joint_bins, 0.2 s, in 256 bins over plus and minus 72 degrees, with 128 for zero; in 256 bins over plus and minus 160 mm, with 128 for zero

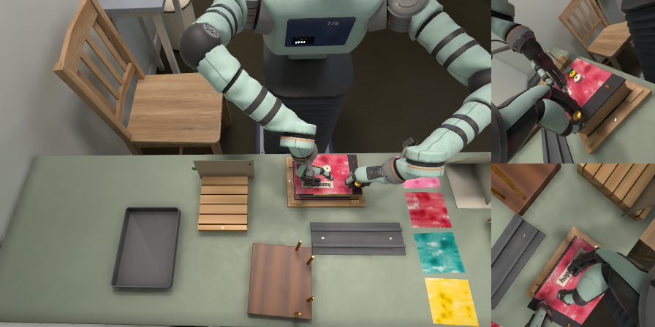R joints 126 44 -117 97 135 -46 173, 549 1 92, 17 80 -57, -12 -56 -82, 35, tips 12 15 104, 20 63 105, 5 64 105. L joints 85 55 -66 87 133 -75 -29, 553 101 73, -1 1 -100, 5 100 1, 13, tips 12 -27 104, 20 -53 106, 6 -53 105. Torso joints 151. Base. Camera 892 -163 883, -45 -6 -89, -2 100 -5

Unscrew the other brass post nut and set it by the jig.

128 128 128 128 128 128 128 128 128 128 128 128 128 128 128 128 128 132 138 118 148 90 155 182 0 129 123 127 127 130 127 127 130 127 128 128 128 128
